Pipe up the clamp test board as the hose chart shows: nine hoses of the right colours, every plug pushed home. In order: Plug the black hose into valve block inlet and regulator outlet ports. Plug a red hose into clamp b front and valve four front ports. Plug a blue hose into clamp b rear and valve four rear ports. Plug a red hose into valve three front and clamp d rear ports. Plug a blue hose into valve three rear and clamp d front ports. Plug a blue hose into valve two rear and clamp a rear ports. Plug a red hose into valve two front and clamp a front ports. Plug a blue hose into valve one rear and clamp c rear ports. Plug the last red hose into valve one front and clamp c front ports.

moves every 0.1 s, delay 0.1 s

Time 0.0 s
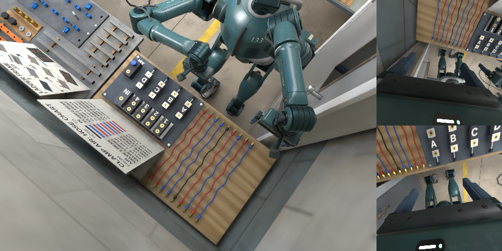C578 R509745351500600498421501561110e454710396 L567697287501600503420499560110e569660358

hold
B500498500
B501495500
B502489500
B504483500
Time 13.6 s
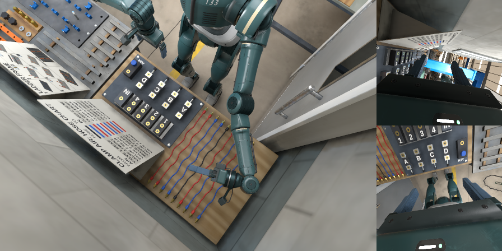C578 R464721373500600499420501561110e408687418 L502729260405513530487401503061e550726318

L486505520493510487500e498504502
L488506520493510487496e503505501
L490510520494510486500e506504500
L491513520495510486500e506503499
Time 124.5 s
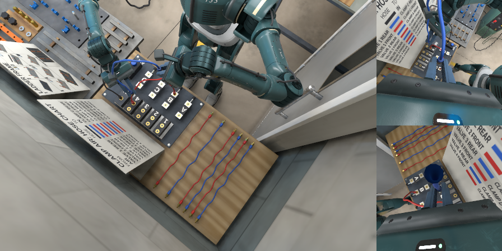C578 R443737329538578451420501440012e402706428 L477689332444580521536501593014e574680316

R484504498501491501500 L495544499500510500500
R485504498501492501500 L498543500500508500500
R486508498500492500500 L499543501500507500500
R486513497500492500500 L498544501500507500500
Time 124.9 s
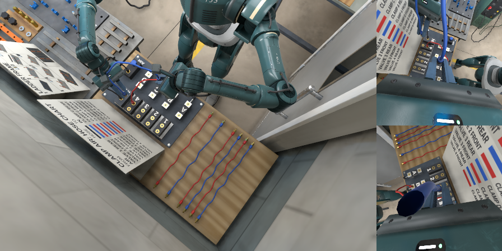C578 R436739328544579457429501430012e403707426 L474707331448580530551501586014e574689314

R488519498500493500500 L497543500499507500500e500517499
R491523499500495501500 L497543500500507500500
R494525500500496501500 L497543500500507500500
R496524499500497500500 L496543499500507500500
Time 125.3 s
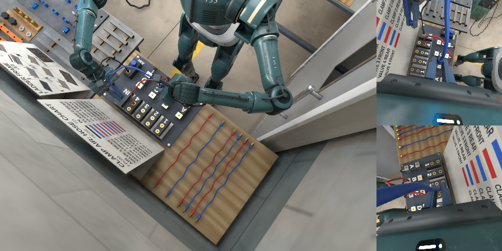C578 R432747327548579461436501423012e404711423 L473726332451580535560501580014e574698314

R497524499500498500500 L496543501500507500500e495517500
R497524499e502509499 L497542503500507500500
R498524500500499500500 L498542502500506500500
R498525499 L498543501500506500500
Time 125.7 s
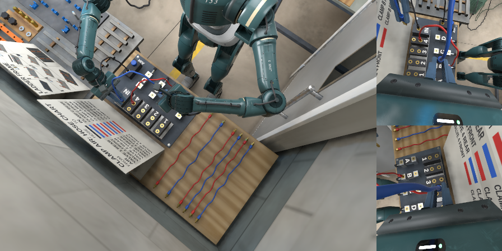C578 R430758326549579463439501421012e406717422 L471747332456580541569501572014e571708314

R499527500 L499545502499504500500
R499525501 L500544503499502500500
R500525502 L501545503500501500500e498517504
R500525502 L501543502
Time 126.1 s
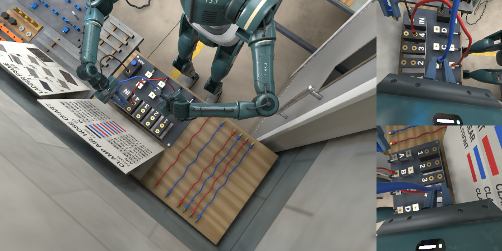C578 R429768327550579464440501420012e407721422 L470764333458580543573501569014e569715315

R499523500 L500538501
R499520500 L500535500
R499513500 L499524500
R500508500 L500515501
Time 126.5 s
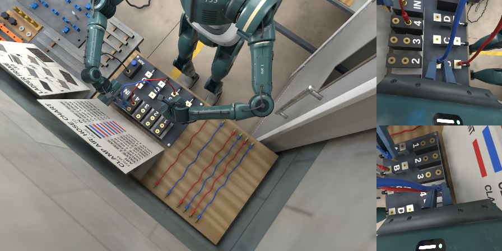C578 R429778327550579464440501420012e409725422 L470780334458580543573501568014e568722317

R500503500 L500506501
hold
L500500499
hold
hold
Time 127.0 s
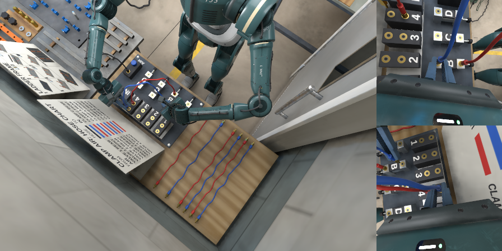C578 R429780327549579463440501420012e410726422 L470785334458580543573501568014e567724317

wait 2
L501502499499501500500
L501503498
L500504499
L500504500
L500505500
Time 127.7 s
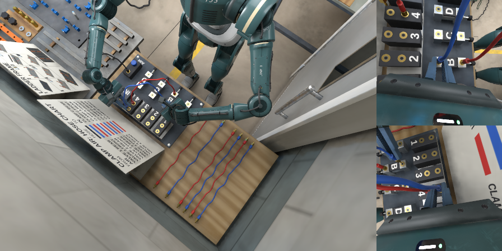C578 R429780327549579464440501420012e410726422 L471786333459580543573502568014e567724317

L500505500
L500505501
L500504500
L500505500
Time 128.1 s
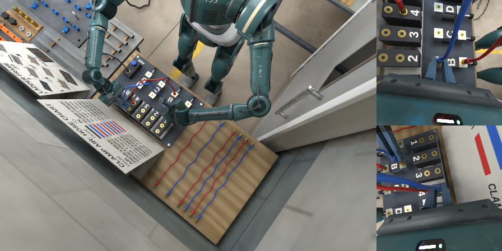C578 R429780327549579463440501420012e410726422 L471788333459580543574502568014e567725318

L500506500
L500507500
L500507500
L500508500
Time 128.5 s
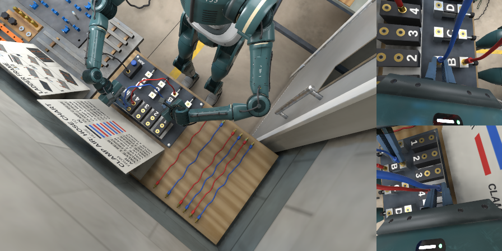C578 R429780327549579463440501420012e410726422 L471789333458580543574502568014e567726318

L500509500e499500499
L501511500
L501510500
hold
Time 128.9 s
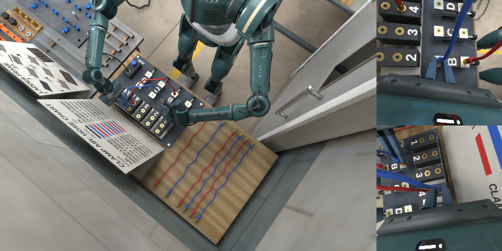C578 R429780327549579464440501420012e410726422 L471790333458580543574502568014e567726318

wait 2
L501507500
L500505499
L500503499
L500501499
L500500499
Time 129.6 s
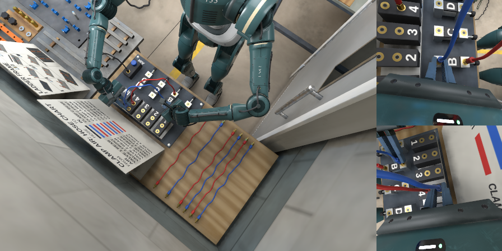C578 R429780327549579463440501420012e410726422 L471790333458580543574502568014e567726318

hold
hold
R501501499
R502503498
R502505498500500501500
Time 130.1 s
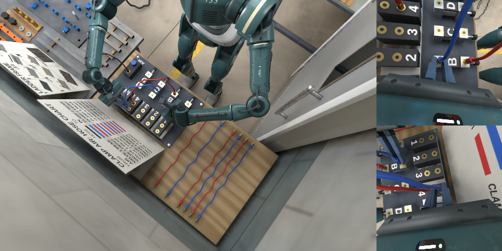C578 R429780327549579463440501420012e410726422 L471790333459580543574502568014e566726318

R502505499
R501505500
R501505500
R501505500
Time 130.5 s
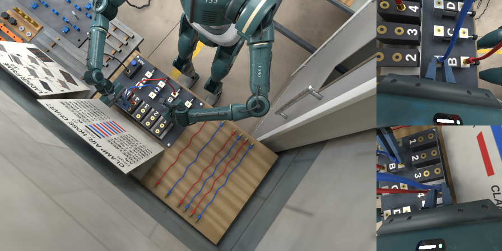C578 R430782326549579463440500420012e410727422 L471790333459580543574502568014e566726318

R501505500
R500505499
R500505498
R500505499
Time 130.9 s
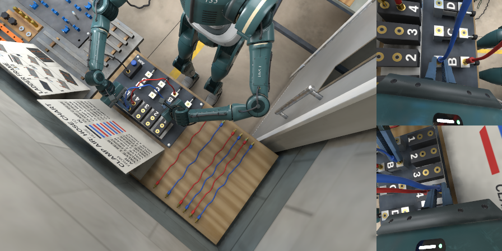C578 R430784327549579464440501420012e411728421 L471790333459580543574502568014e566726318

R501506499
R501506499
R501507499e501500499
R501508499
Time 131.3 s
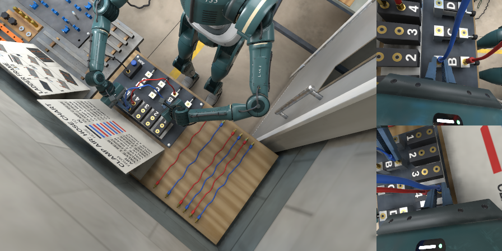C578 R430785326549579464440500420012e411728421 L471790333459580543574502568014e566726318

R502510499
R502511499
R502512499
hold
